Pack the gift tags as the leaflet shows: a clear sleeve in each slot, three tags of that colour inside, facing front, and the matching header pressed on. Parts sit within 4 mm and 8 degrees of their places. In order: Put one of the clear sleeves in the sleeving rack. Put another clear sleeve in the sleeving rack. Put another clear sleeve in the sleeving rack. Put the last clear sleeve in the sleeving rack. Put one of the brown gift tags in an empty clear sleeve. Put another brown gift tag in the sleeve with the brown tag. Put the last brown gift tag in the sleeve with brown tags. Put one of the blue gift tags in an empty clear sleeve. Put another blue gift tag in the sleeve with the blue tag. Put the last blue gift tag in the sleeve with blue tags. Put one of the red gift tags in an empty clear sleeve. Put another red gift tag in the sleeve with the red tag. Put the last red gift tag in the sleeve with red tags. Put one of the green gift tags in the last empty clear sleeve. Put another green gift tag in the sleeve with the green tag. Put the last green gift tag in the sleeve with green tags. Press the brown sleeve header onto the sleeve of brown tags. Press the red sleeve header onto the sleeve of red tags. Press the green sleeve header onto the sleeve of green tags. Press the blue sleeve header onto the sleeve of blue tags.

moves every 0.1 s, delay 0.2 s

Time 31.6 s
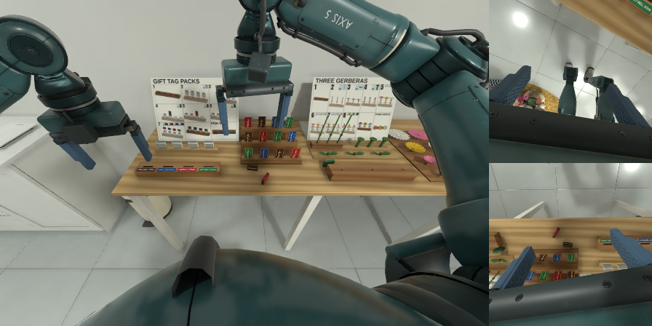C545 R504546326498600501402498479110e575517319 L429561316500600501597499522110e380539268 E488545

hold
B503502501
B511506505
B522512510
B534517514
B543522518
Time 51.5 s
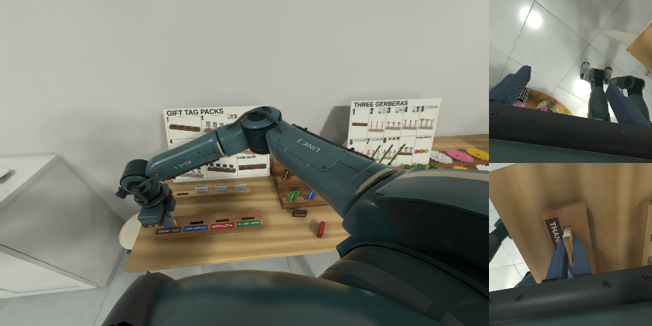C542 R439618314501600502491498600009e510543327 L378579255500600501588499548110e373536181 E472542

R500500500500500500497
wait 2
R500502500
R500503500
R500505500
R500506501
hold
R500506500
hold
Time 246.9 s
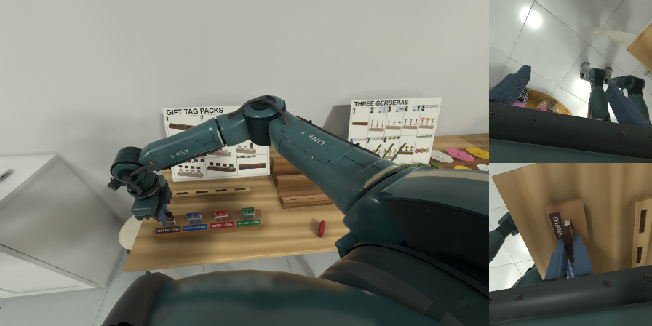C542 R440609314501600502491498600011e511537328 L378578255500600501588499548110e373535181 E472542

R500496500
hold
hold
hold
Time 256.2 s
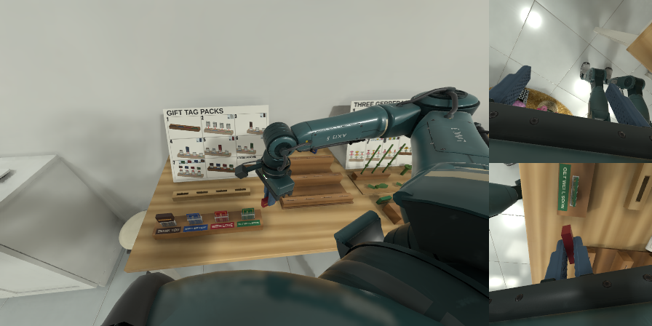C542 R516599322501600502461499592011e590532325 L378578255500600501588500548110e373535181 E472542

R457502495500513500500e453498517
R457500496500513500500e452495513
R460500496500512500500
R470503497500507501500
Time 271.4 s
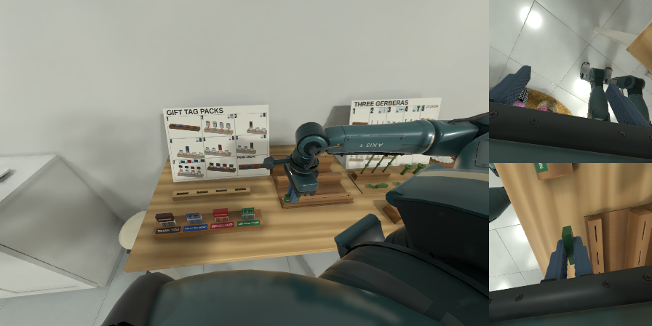C542 R534601325501600502488498599011e609537307 L378578255500600501588500548110e373536181 E472542

R451497492500502501500e451493535
R453498491500502501500
R466502493
R480506497
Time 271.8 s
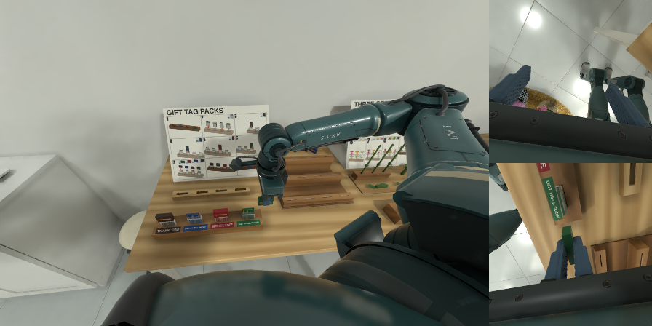C542 R516600322501600502490498599011e589532325 L378578255500600501588499548110e373536181 E472542

R487508499
R490508498
R494505499
hold
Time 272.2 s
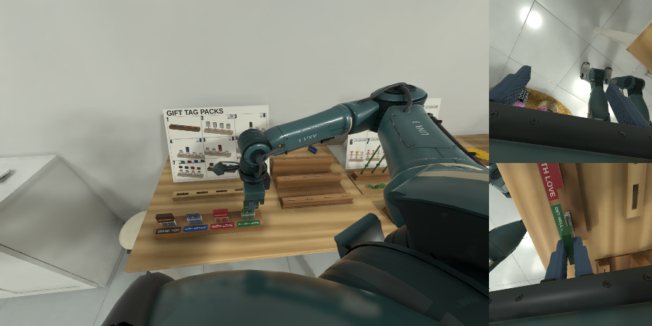C542 R504603320501600502491498600011e577533331 L378579255500600501588499548110e373536181 E472542

R500500500
R500500500
hold
R499501501
hold
R499503501
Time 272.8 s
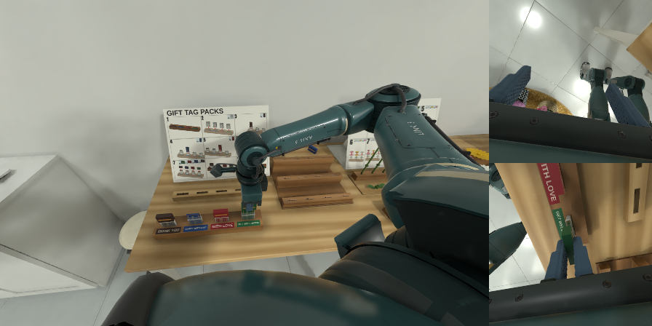C542 R503603320501600502491498600011e575533332 L378579255500600501588499548110e373536180 E472542

R500504501
R500505501
R500505500
R500505500
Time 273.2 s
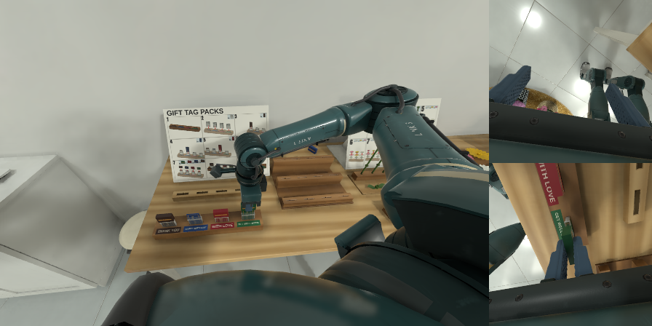C542 R503605320501600502491498600011e575534332 L378579255500600501588499548110e373536180 E472542

R500505500
hold
hold
hold
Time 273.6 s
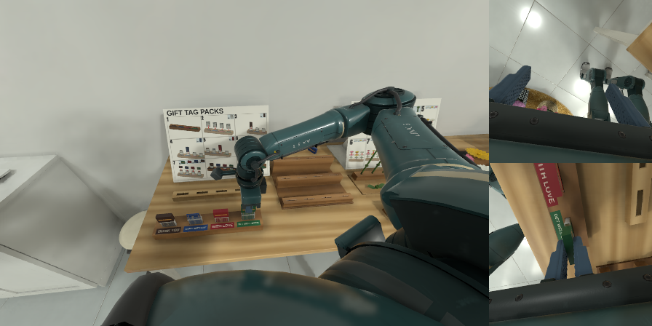C542 R503607320501600502491498600011e575535332 L378579255500600501588499548110e373536180 E472542

R500501500
hold
R500502500
R500502500
R500503500
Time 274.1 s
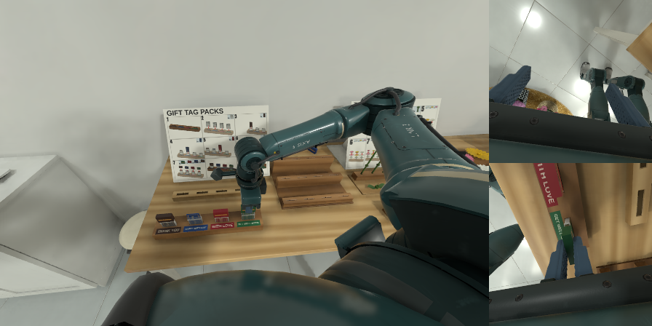C542 R503607320501600502491498600011e575535332 L378579255500600501588499548110e373536180 E472542

R500503500
R500503499
R500502500
R500501500
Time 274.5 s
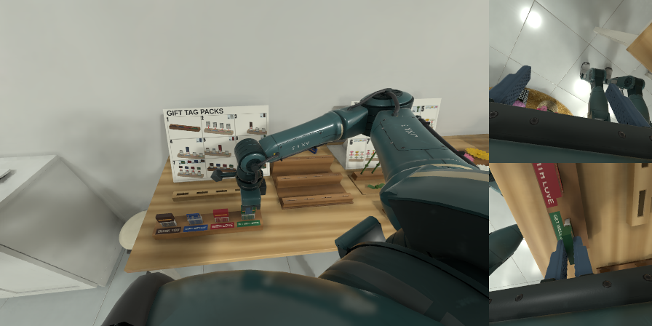C542 R503608320501600502491498600011e574536332 L378579255500600501588499548110e373536180 E472542

hold
hold
hold
R500502500
R500504500
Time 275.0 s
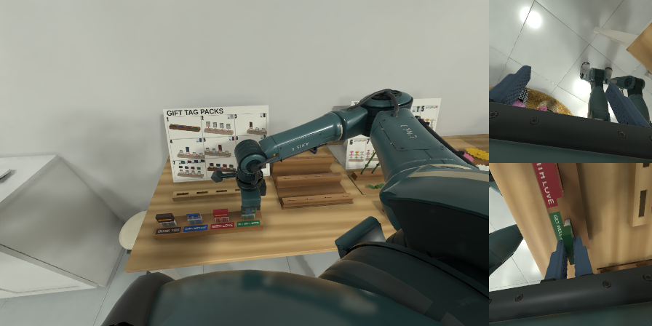C542 R503609320501600502491498600011e574536332 L378579255500600501588499548110e373536181 E472542

R500504500
R499504500
R499504500
R500504500
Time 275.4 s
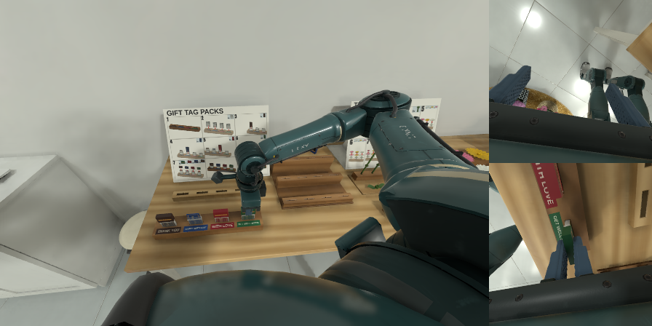C542 R503610320501600502491498600011e574537332 L378579255500600501588499548110e373536180 E472542

R500505500
R500506500
hold
hold
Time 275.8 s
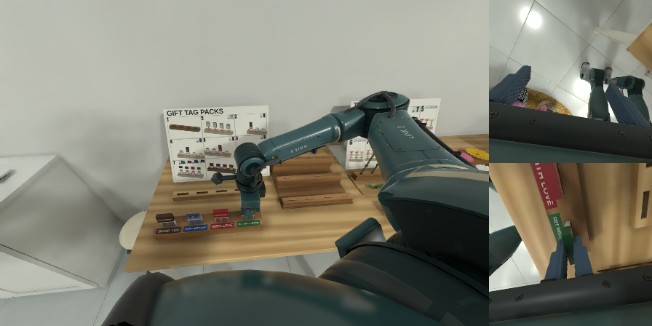C542 R503611320501600502491498600011e574537333 L378579255500600501588499548110e373536181 E472542

hold
R500505500
R500503500
R500501500
R500498500
R500496500
R500495500
hold
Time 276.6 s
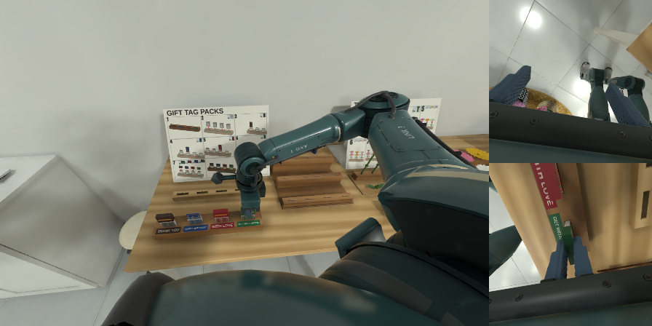C542 R503611320501600502491498600011e574537332 L378579255500600501588499548110e373536180 E472542

R500498500
hold
hold
hold
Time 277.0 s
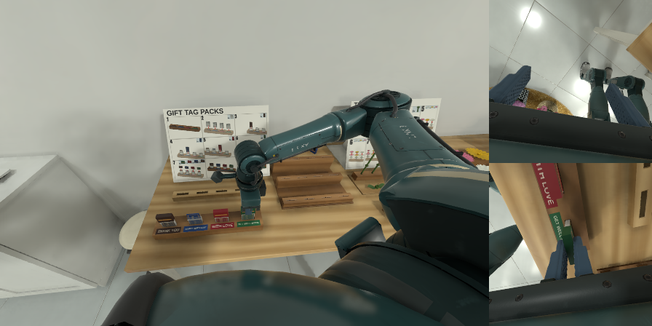C542 R503609320501600502491498600011e574536332 L378579255500600501588499548110e373536180 E472542

R500502500e498497501
R500504500
R500505500
R500505500
hold
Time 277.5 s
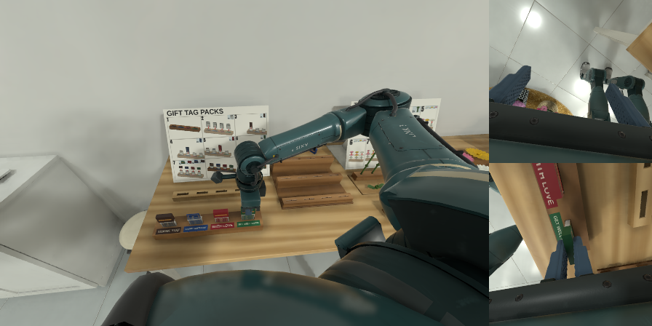C542 R503610320501600502491498600011e574536333 L378579255500600501588499548110e373536181 E472542

hold
R500501500500500500514
R500501500500500500513
hold
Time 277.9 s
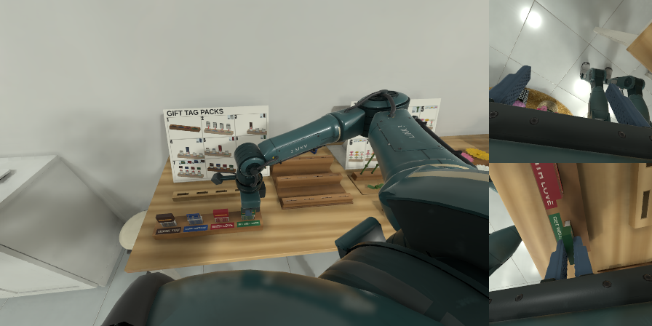C542 R503611320501600502491498600011e574536333 L378579255500600501588499548110e373536181 E472542

hold
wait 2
R501495500
R501490500
R500488500
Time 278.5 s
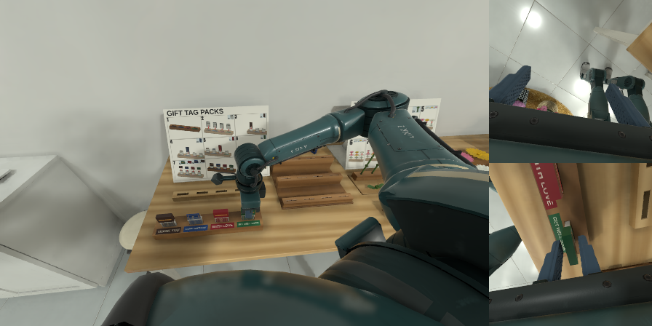C542 R503611320501600502491498600024e574537333 L378579255500600501588499548110e373536180 E472542

R499488500
R500487500
R500487500
hold
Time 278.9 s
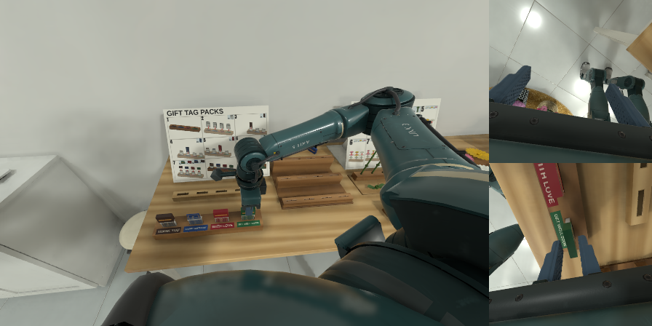C542 R503607320501600502491498600024e574535332 L378579255500600501588499548110e373536180 E472542

R500498500
R500500500
hold
R501499500500501500500
R504497502500508500500
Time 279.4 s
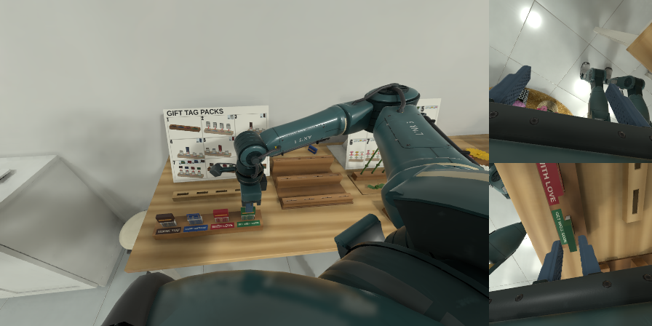C542 R503603320501600502491498600024e575533332 L378579255500600501588499548110e373536180 E472542

R509494504500515500500
R511492506500519500500
R511492506500519500500
R511493506500519500500
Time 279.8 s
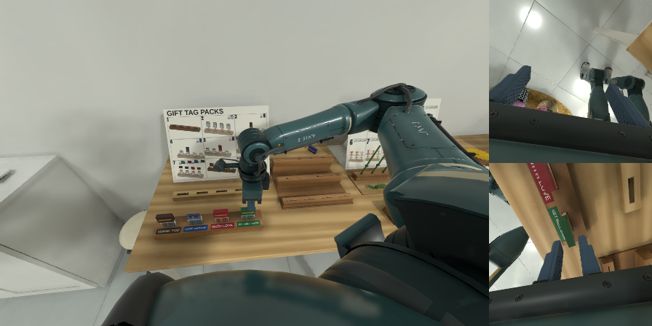C542 R505602321501600502506498600024e577533331 L378579255500600501588499548110e373536180 E472542

R512493506500519500500
R512495506500520500500
R511498506500520500500
R511499506500520500500e512498493
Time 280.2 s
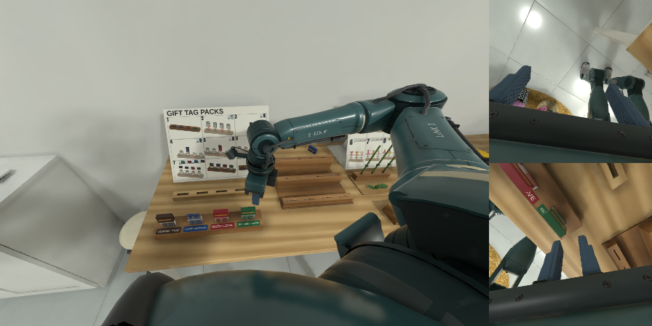C542 R510599324501600502533498594024e583532328 L378579255500600501588499548110e373536180 E472542

R512499506500519500500e510497493
R512498506500519500500
R511498506500520500500
R511499507500520500500
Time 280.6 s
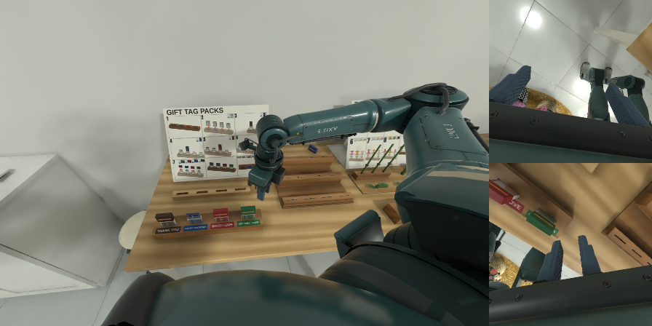C542 R516597326502600501559498581024e589532325 L378578255500600501588499548110e373536181 E472542

R511499506500520500500
R512499506500520500500
R512498506500519500500
R511498506500519500500
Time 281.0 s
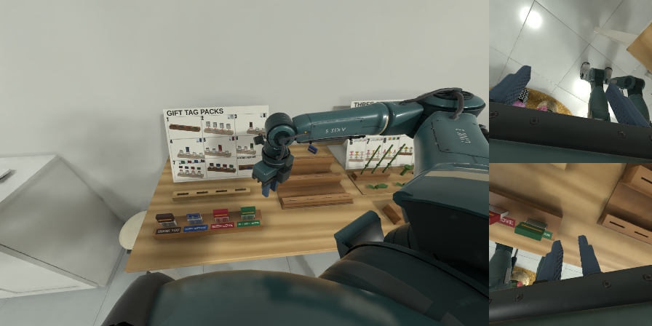C542 R520597328502600500580499560024e593532322 L378579255500600501588499548110e373536180 E472542

R511498506500520499500
R512498506500520499500
R512498506500520500500
R512499505500519500500
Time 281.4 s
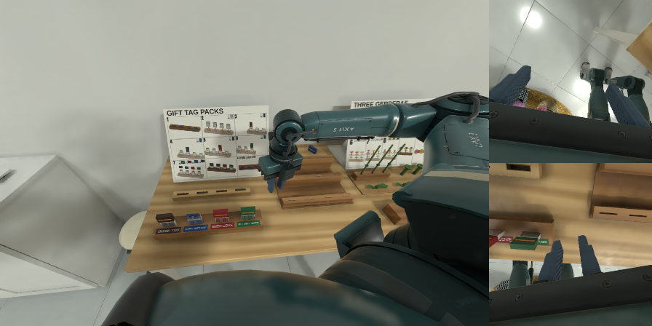C542 R525596331502600500594498535024e598533319 L378579255500600501588499548110e373536181 E472542

R512499505500520500500
R512498506500520500500
R511498506500519500500
R511499506500519500500
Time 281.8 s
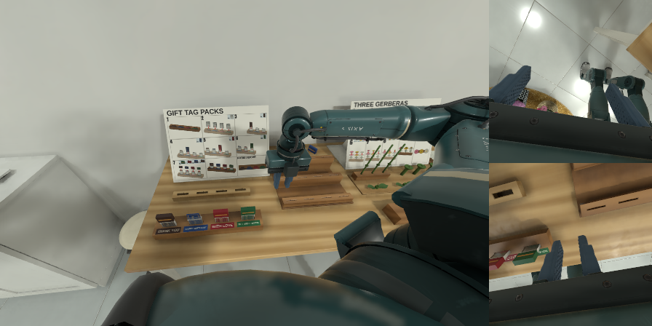C542 R530596332502600499600498510024e602534315 L378579255500600501588499548110e373536180 E472542

R510499505500520500500
R511498506500520500500
R511498505500518500500
R507499503500511500500
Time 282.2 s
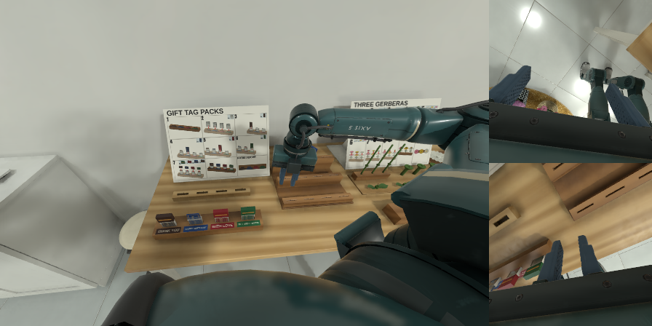C542 R535595335501600499597499477024e605534312 L378579255500600501588499548110e373536180 E472542

R503500501500504500500
hold
hold
B499499501
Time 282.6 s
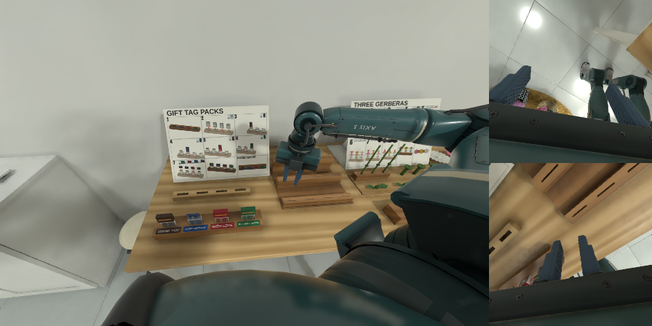C542 R537595336501600499593499464024e607535310 L378579255500600501588499548110e373536180 E472542

B497496508
B495489522
B491482538
B488475552
B486470562
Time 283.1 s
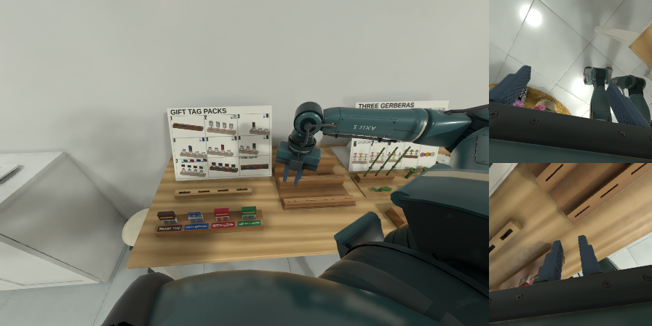C542 R537595336501600499593499464024e607535308 L378579255500600501588499548110e372536182 E472542

B485466569
B485465571
B485467567
B487470561
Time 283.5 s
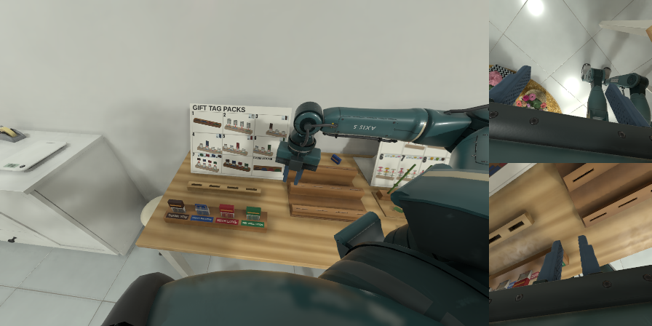C542 R537595336501600499593499464024e607535307 L378579255500600501588499548110e370536184 E472542

B489475552
B492482539
B495490523
hold
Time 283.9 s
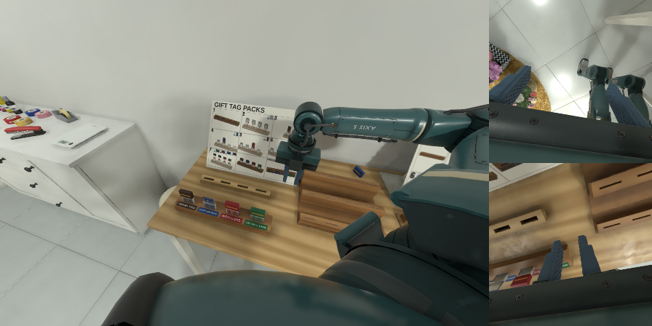C542 R537595336501600499593499464024e607535308 L378579255500600501588499548110e371536182 E472542

R499500500
hold
hold
hold
